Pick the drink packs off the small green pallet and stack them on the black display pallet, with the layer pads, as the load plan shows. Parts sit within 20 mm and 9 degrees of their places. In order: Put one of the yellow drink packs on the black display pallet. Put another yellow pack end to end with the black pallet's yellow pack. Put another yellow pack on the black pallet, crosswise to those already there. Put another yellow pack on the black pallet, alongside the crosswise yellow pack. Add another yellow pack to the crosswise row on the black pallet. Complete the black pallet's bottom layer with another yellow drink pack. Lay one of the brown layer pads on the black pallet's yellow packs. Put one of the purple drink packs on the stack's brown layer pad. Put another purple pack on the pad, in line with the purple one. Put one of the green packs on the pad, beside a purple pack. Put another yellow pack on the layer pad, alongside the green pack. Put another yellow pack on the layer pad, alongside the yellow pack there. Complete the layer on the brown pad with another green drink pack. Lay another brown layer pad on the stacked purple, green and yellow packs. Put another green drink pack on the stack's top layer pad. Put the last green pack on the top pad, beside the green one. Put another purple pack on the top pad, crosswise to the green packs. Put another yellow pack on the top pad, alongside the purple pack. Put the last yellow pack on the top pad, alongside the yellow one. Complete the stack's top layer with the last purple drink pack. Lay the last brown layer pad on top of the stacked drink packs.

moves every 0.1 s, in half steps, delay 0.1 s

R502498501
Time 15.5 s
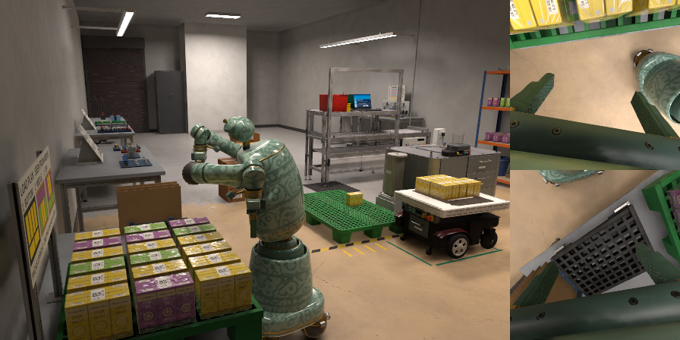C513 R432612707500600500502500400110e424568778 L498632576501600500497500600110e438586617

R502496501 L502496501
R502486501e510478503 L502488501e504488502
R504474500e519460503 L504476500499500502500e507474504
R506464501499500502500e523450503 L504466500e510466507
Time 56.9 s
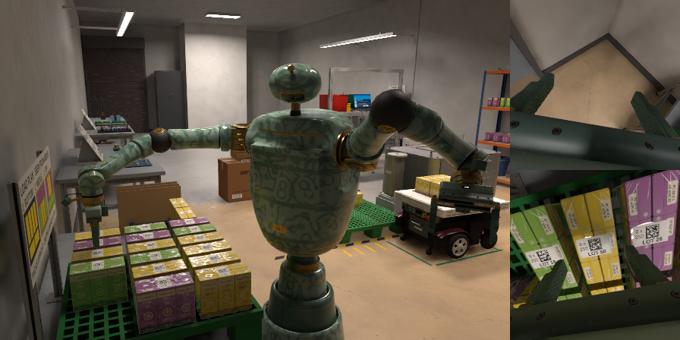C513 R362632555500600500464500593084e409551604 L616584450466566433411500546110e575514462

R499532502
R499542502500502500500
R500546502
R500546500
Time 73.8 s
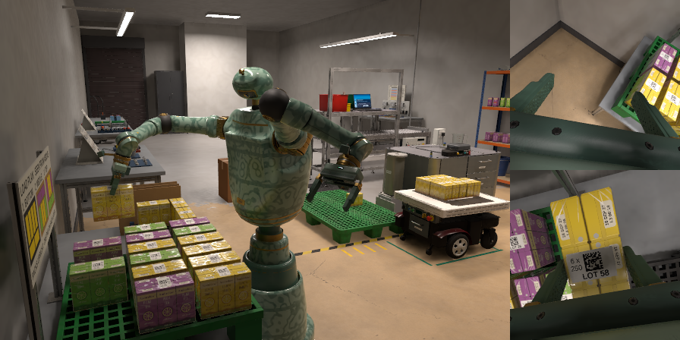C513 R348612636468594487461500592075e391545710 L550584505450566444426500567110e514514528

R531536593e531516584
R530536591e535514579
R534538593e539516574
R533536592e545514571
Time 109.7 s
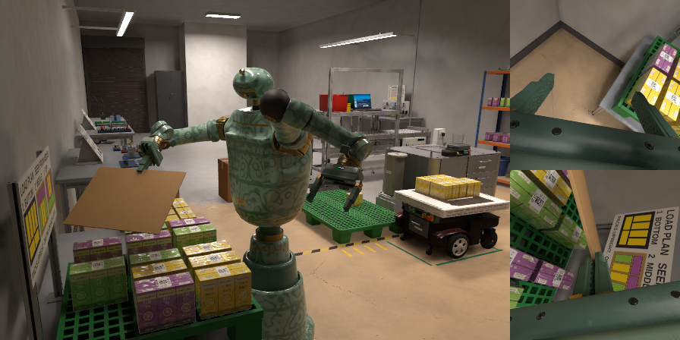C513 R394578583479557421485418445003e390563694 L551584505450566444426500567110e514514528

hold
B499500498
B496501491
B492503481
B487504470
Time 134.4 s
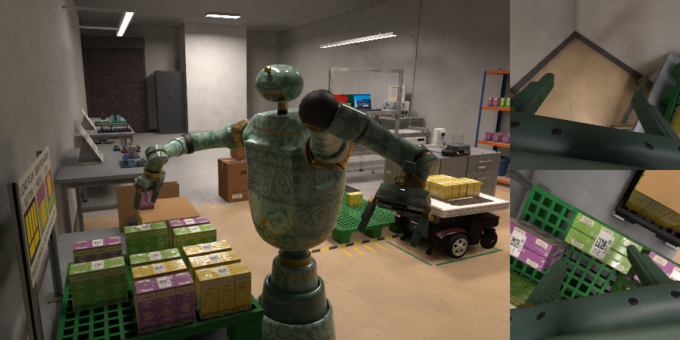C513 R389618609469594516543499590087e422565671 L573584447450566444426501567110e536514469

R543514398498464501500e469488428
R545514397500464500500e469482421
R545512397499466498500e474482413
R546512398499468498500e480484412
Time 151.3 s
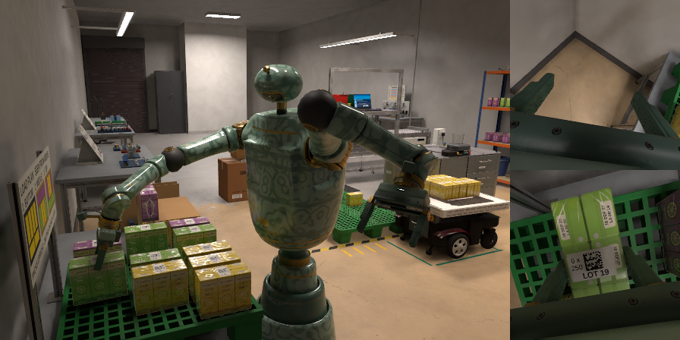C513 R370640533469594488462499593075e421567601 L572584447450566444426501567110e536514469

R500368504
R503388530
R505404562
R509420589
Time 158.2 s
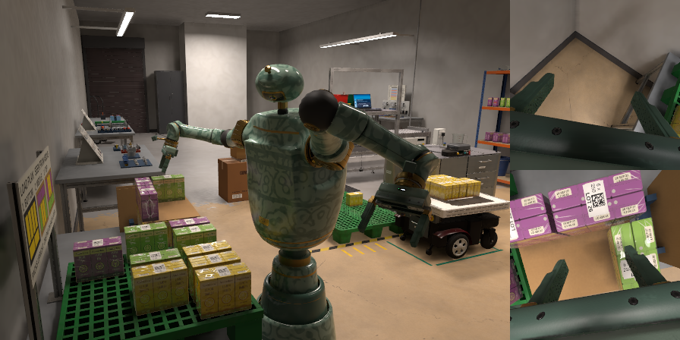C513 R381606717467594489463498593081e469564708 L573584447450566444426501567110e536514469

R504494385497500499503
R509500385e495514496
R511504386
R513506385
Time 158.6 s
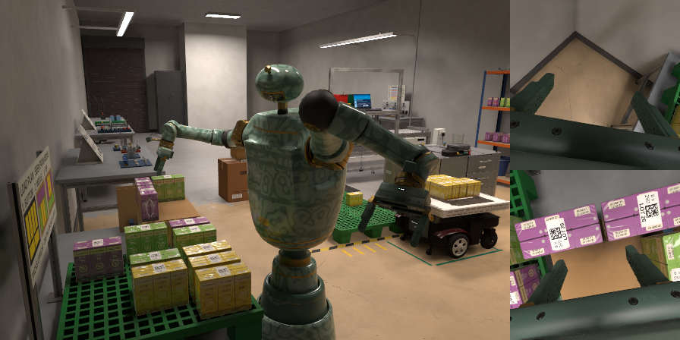C513 R381605693467594488464499593084e469566708 L573584447450566444426501567110e536514469

R516508385e480504493
R519510386e475502491
R519512386e466496489
R521514387e461490488
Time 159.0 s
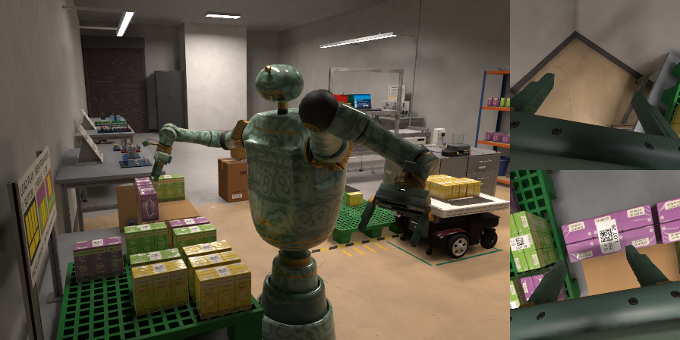C513 R384606669467594488464499593084e465566707 L573584447450566444426501567110e536514469

R523514386e452482484
R524516388e444464481
R526518387497498499500e436450476
R529518388e429448467
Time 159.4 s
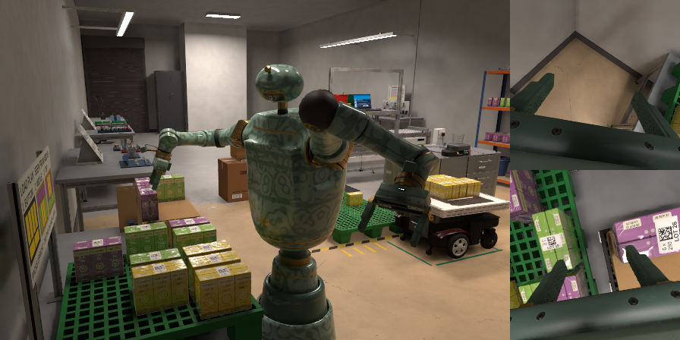C513 R388609645467594488464499593084e455561704 L573584447450566444426501567110e536514469

R531518388
R535520391
R538518392498498497500
R540518392
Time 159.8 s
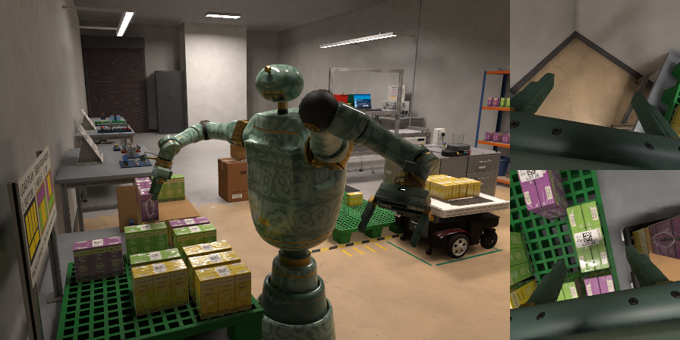C513 R394613621467594488463499593084e439551694 L573584447450566444426501567110e536514469

R546520394
R552520397
R555518402
R561520404e446488388
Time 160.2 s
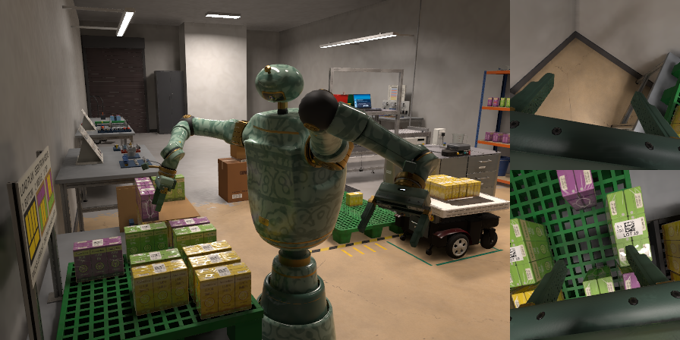C513 R404617599468594488463500593084e423544675 L573584447450566444426501567110e536514469

R567520407
R574520415
R582520422e476500380
R589518429e487504379
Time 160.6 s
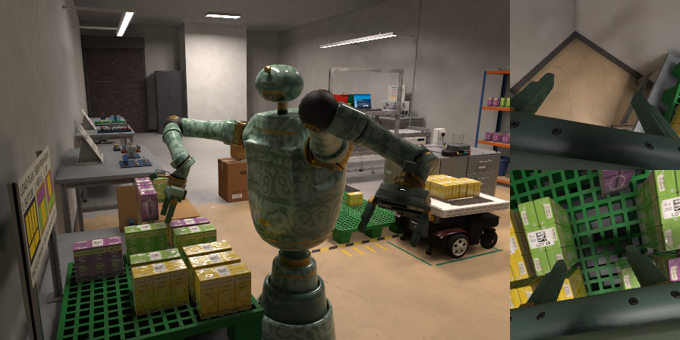C513 R417622579468594488463500593084e413544650 L573584447450566444426501567110e536514469

R591518433e497514380
R590518436e506522384
R590518436e517522383
R592518435e529524380
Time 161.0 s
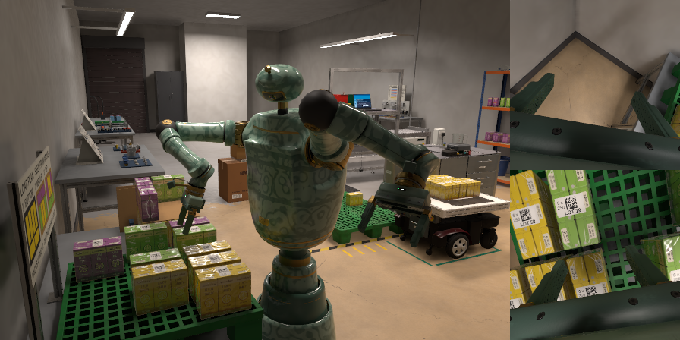C513 R436626564468594487463500593084e412546623 L573584447450566444426501567110e536514469

R590516436
R582514442
R570512449
R552508462
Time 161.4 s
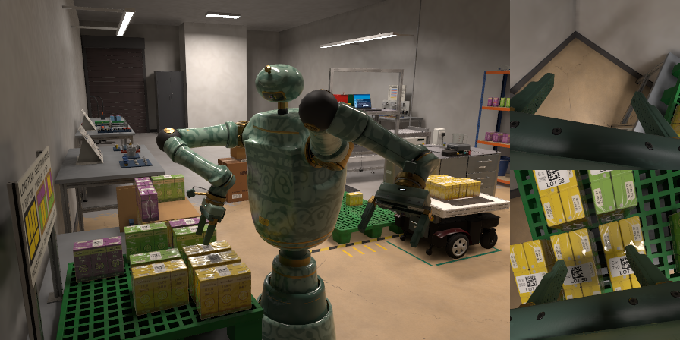C513 R455630551468594488463500593084e420551599 L573584447450566444426501567110e536514469

R535504476
R516500488
hold
hold
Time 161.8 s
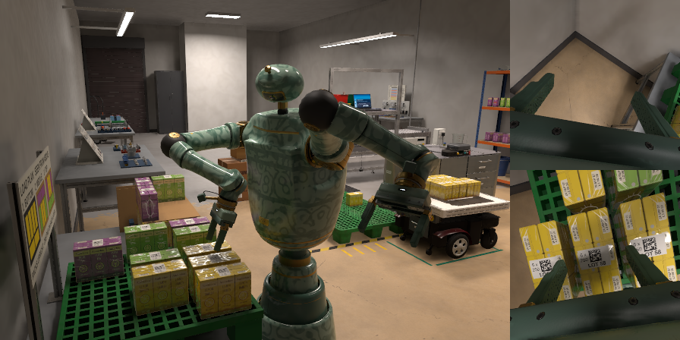C513 R463631545468594488463500593084e425554590 L573584447450566444426500567110e536514469

R500500500499500498500
hold
R501502502
R501516502
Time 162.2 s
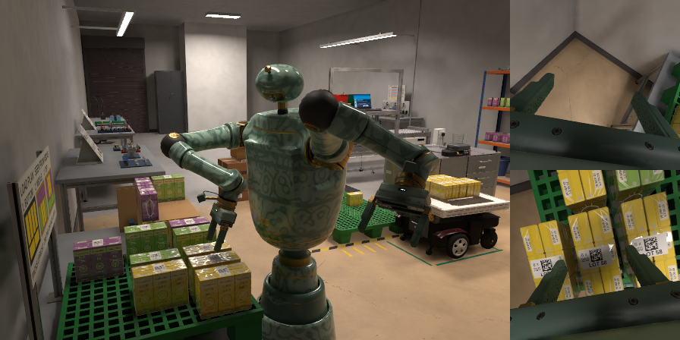C513 R463631545469594487463500593084e425554590 L573584447450566444426500567110e536514469

R502532499
R503542498500502500500
R503546501
R503546501
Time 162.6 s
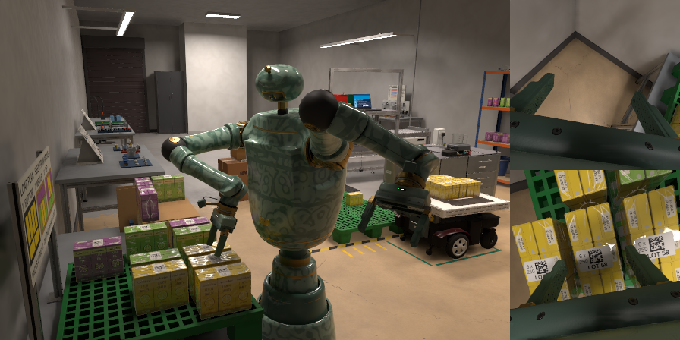C513 R463637544469594488463500593084e426558590 L573584447450566444426500567110e536514469

R500544500
R500534500
R501526502
R501512502
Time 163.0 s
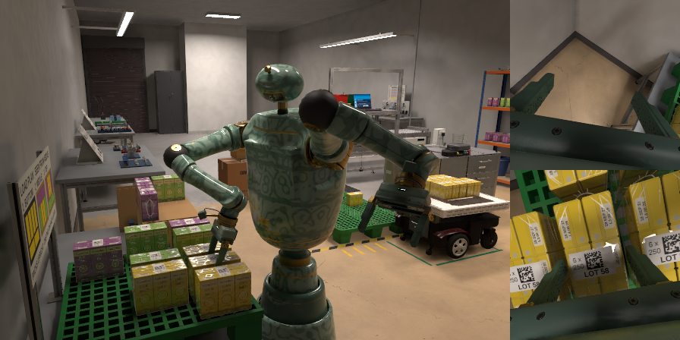C513 R463646544469594488464500593084e427565589 L573584447450566444426500567110e536514469

hold
hold
R500500500500500500479
hold
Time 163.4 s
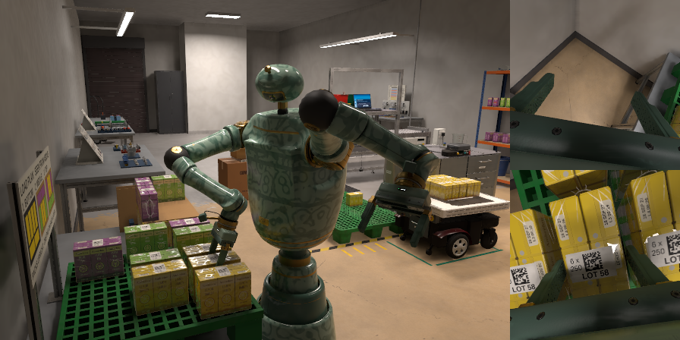C513 R463648545469594487464500593084e427566590 L573584447450566444426500567110e536514469

hold
hold
R500486500
R500464500e497458490
R500428500e497424486
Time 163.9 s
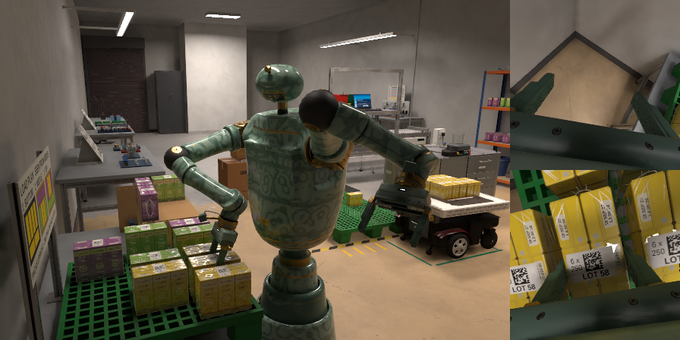C513 R463648545469594488464500593075e427566590 L573584447450566444426500567110e536514469

R502396499
R504372500
R503368501
R502374499
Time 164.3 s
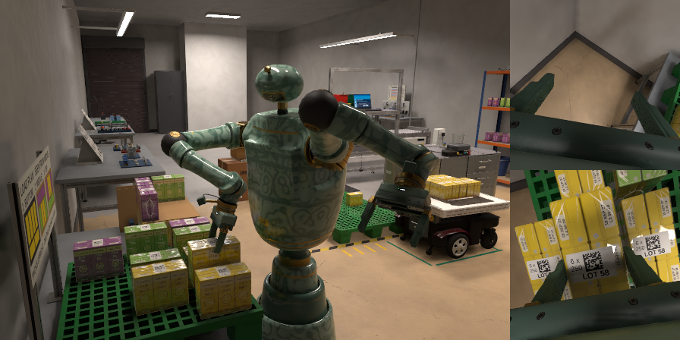C513 R463630545469595489464499593075e426550589 L573584447450566444426500567110e536514469

R502378499
R498378501
R494378506
R476392518
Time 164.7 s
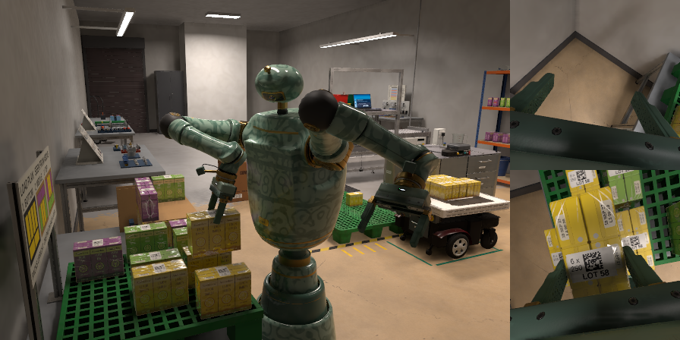C513 R463605545470595489464500593075e425534593 L573584447450566444426500567110e536514469

R451412539497500504500
R430430555
R421436560
R420438561
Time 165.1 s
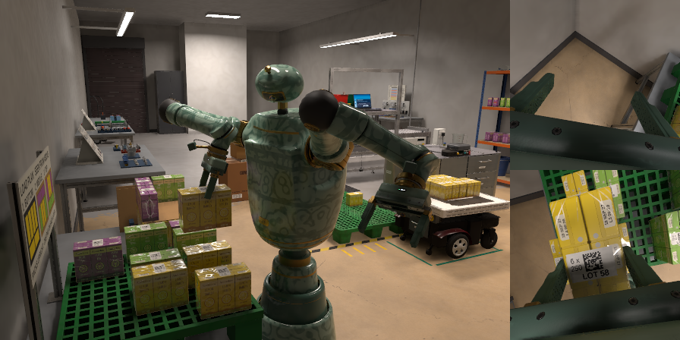C513 R454588552469594488463500593075e420523608 L573584447450566444426500567110e536514469

R421440563e483492620
R422444565e492496620
R421446567e502496618
R424450573e509502619
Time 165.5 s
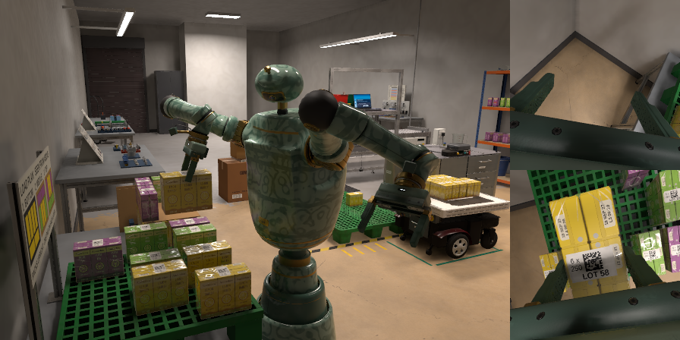C513 R437578565469594488463500593075e416521634 L573584447450566444426500567110e536514469

R427458578e516512617
R430464580e523516611
R432470587e531522609
R436480591e536532608
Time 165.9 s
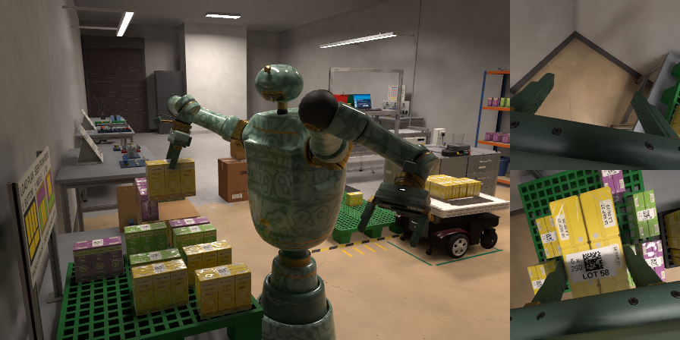C513 R420571582469594488463500593075e419524658 L573584447450566444426500567110e536514469

R444490596e540544604
R450498599e545552596
R457504602e552560592
R467508604e556566583
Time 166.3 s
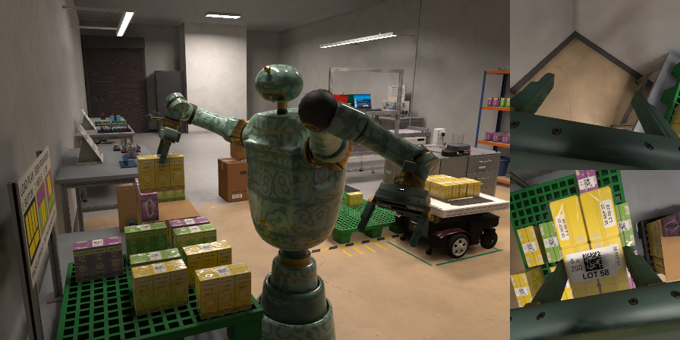C513 R408571602469594488463500593075e427533680 L573584447450566444426500567110e536514469

R475508606
R483506608
R491504611
R500502610e576576549
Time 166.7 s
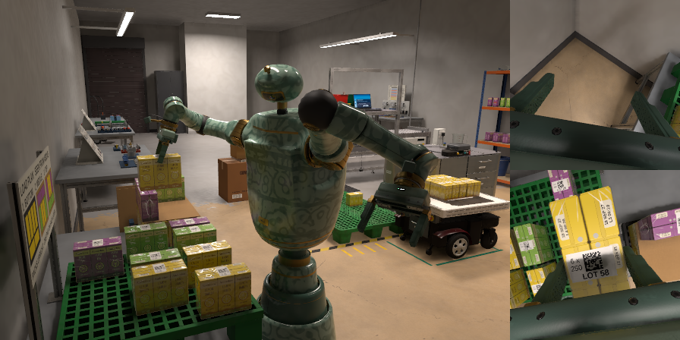C513 R401575625470595488463500593075e440548696 L573584447450566444426501567110e536514469

R507500611e578568541
R513500609e584556535
R518498609e587544532
R521500610e588536526
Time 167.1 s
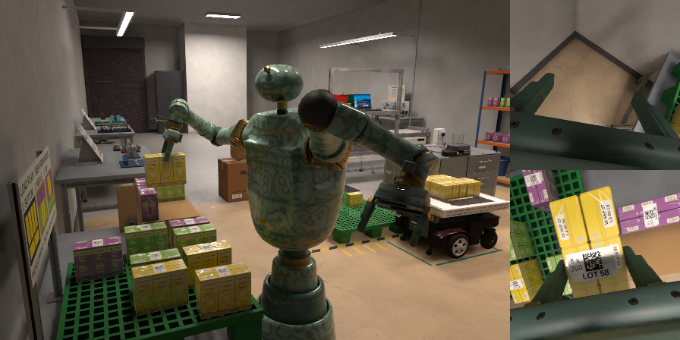C513 R402578649470595487463500593075e458562705 L573584447450566444426501567110e536514469

R521506610499502503500e587530520
R515512609e581524514
R510522607e570526506
R502530602
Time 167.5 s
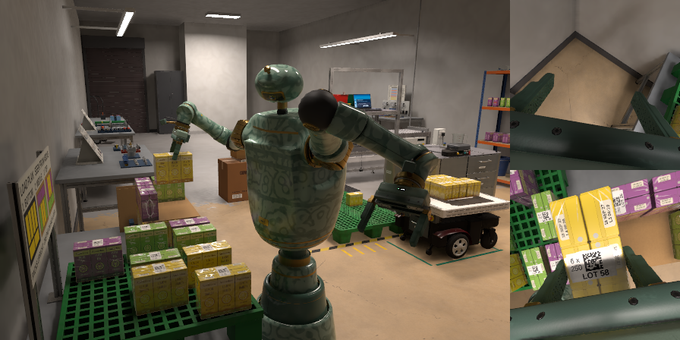C513 R406582672469594487463501593075e476569709 L573584447450566444426501567110e536514469

R493540598
R488548594
R484552589e519516496
R478558583e503520494
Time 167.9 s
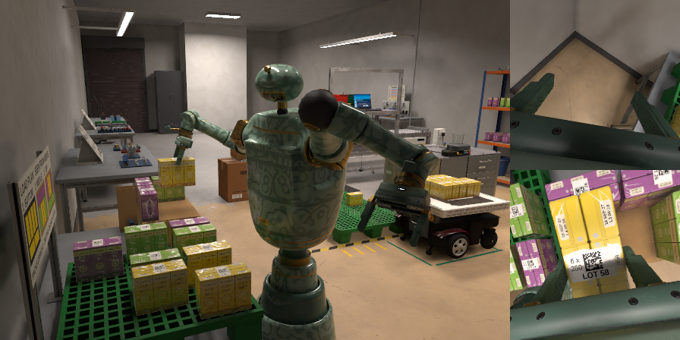C513 R405593693469594486463501593075e486573709 L573584447450566444426501567110e536514469

R473562579e492518493
R472558569e483514494
R473552559
R479538544
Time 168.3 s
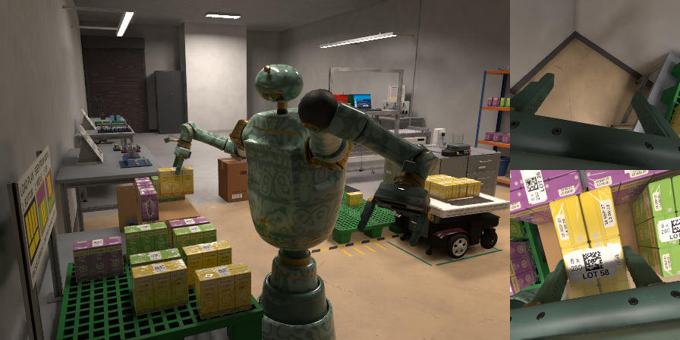C513 R399609710469594486463501593075e485578707 L573584447450566444426501567110e536514469

R484522529
R491506517
hold
hold
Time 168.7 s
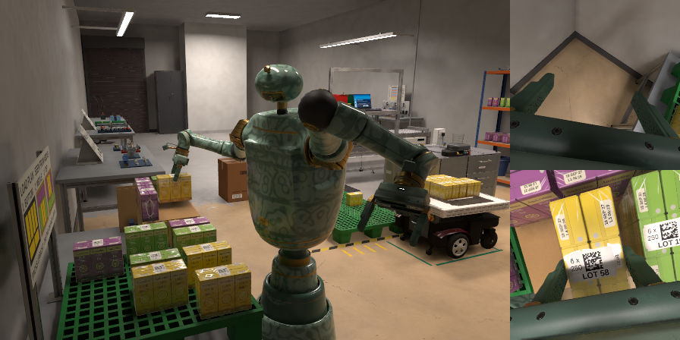C513 R395618717469594487464501593075e481579706 L573584447450566444426501567110e536514469

hold
hold
hold
hold
R503484496
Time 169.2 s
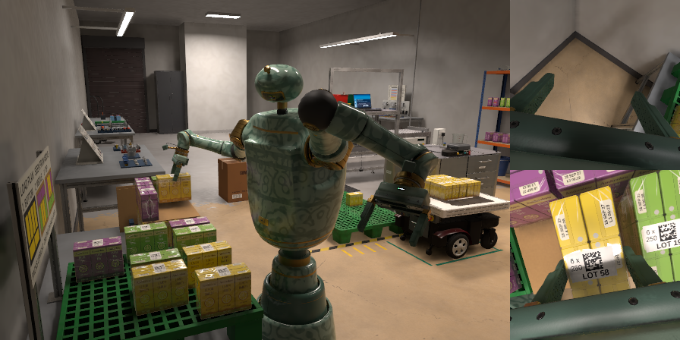C513 R395618717469594487464501593075e481579706 L573584447450566444426501567110e536514469

hold
hold
hold
R494500506501500502500
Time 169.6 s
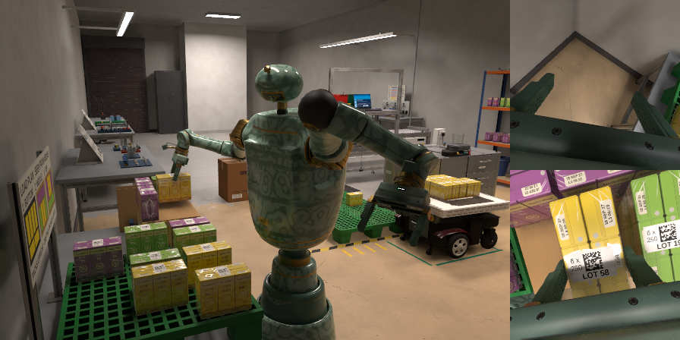C513 R395617717469594487463501593075e481579706 L573584447450566444426501567110e536514469

R484512509
R482520508501500502500
R488518507e486514492
R497512504501498502500e493516492
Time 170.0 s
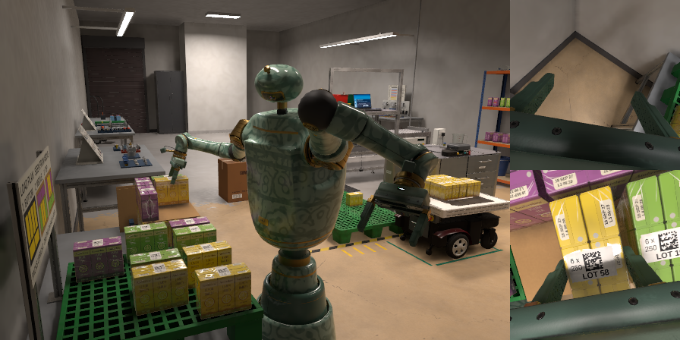C513 R391623718468594487464500593075e478580706 L572584447450566444426501567110e536514469

R502516499501500502510e500510496
R501508497501500502506
hold
hold
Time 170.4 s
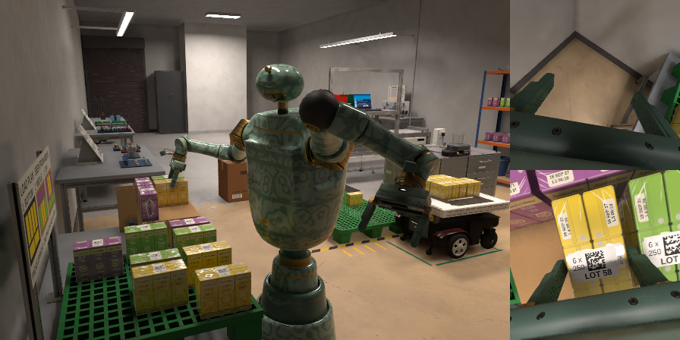C513 R391625718468594488463499593081e477582705 L573584447450566444426500567110e536514469

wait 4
R501502502
R502504503
hold
hold
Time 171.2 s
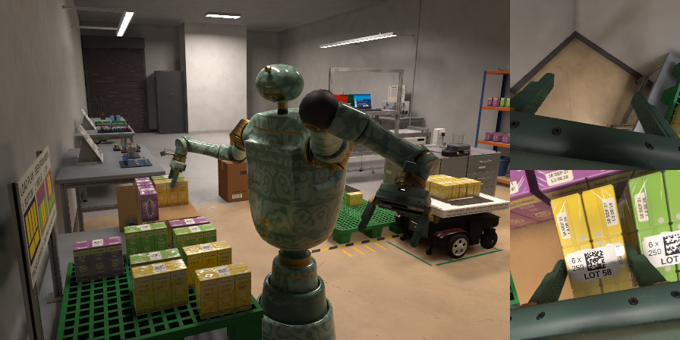C513 R391626718467594488463499593080e477582704 L573584447450566444426500567110e536514469

R501480502
R501456497
R502436471500500496500e498470513
R504432445501500493500e496474509
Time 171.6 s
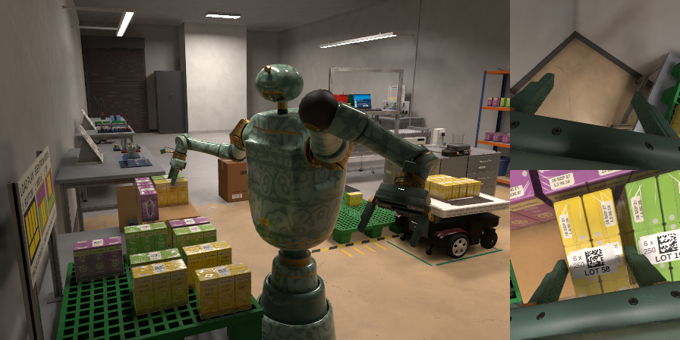C513 R391621719467594488463499593081e478580706 L573584447450566444426501567110e536514469

R504442417502500492500e494482506
R505460403504500491500
R506474393503500489500e486472508
R508482392503500489503
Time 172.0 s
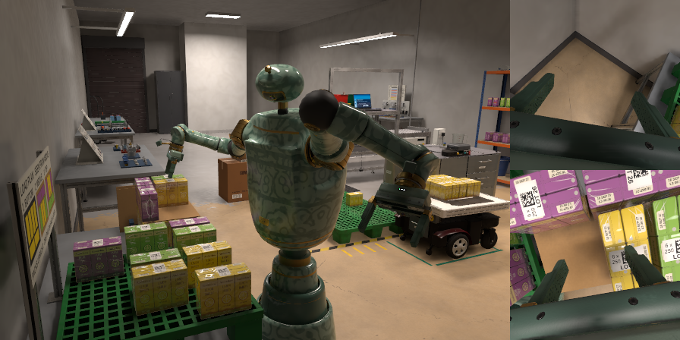C513 R392610703472596490463499593081e477576707 L573584447450566444426500567110e536514469

R512486390504500486500
R513488389503500485500e457476497
R516492390503500485500e452482492
R520496392504498486500e447482488
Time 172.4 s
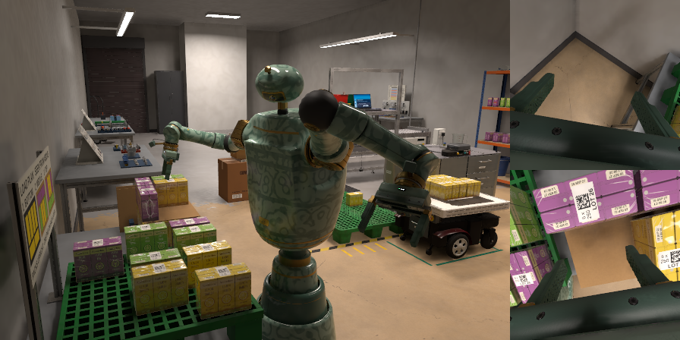C513 R394606680481598493464499593084e470569708 L573584447450566444426501567110e536514469

R526500391504498486500e444478486
R529502392504500486503
R531506393502500487500
R535508395501500490505e438454475
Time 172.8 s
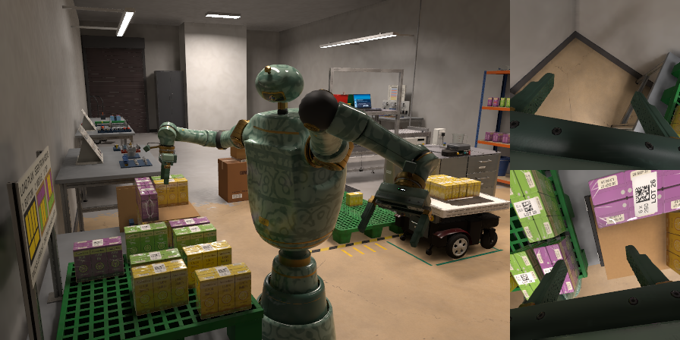C513 R399606657491600497463499593084e458564704 L573584447450566444426501567110e536514469

R538510396501500490500e432440469
R540512395501500490500
R541516394501500493500
R543518398500500496500
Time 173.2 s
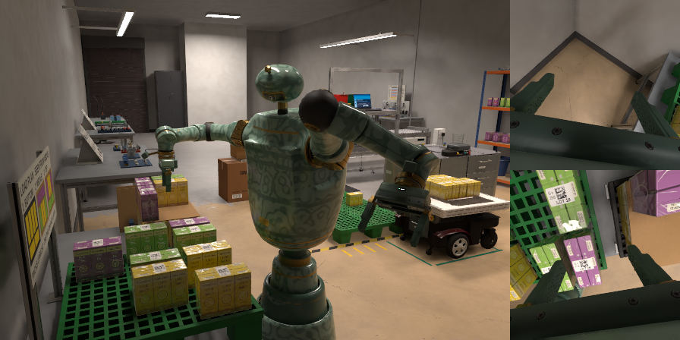C513 R406608635498600500464500593089e443553697 L573584447450566444426501567110e536514469

R544516399
R546516398
R549518399497500499503
R552518400
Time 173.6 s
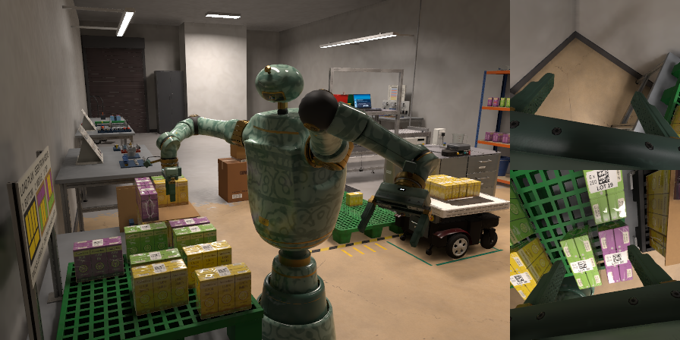C513 R415612613500600501464499593089e428544683 L573584447450566444426501567110e536514469

R553518403
R554518405497502499500
R559520405e461500389
R560520407e469504389
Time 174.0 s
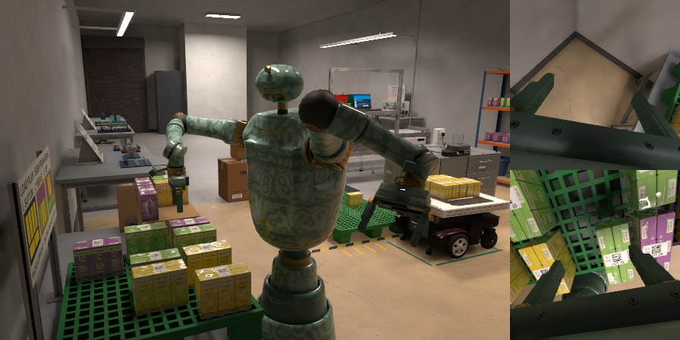C513 R426616593500600501465499593092e416541661 L573584447450566444426501567110e536514469

R561520408497500499500e479510385
R564520409
R567522412
R567520412
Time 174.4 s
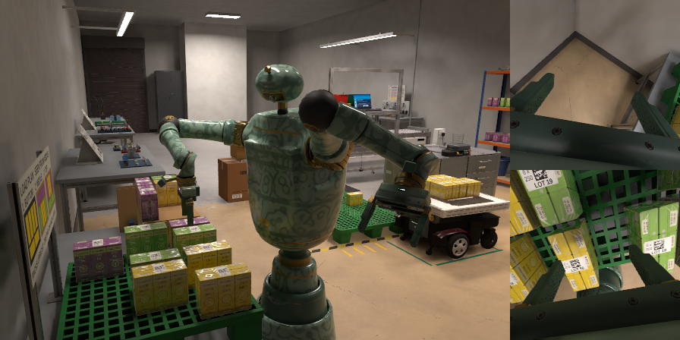C513 R439621573500600501465499594092e411543636 L573584447450566444426501567110e536514469

R567520412497502499500
R566520413
R565520411
R564520409
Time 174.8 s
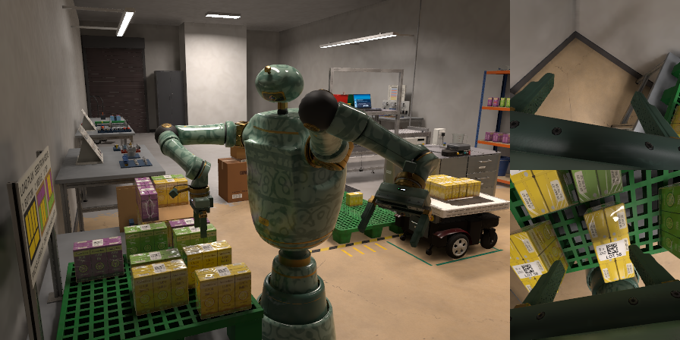C513 R453625555500600501466500594092e414549612 L573584447450566444426501567110e536514469

R563520407
R559520409
R550518417
R542514428
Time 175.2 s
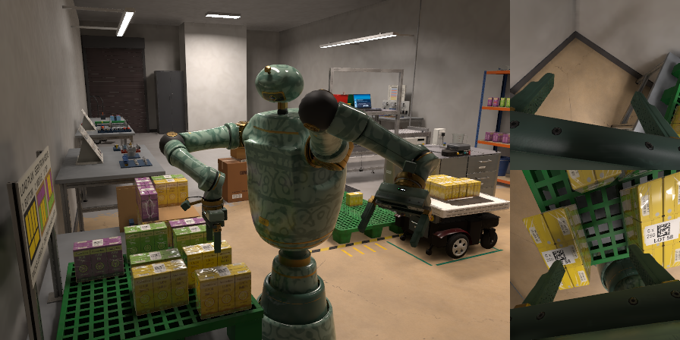C513 R466630536500600501466499594092e424554591 L573584447450566444426501567110e536514469

R530510447
R519506464
R508504482
hold
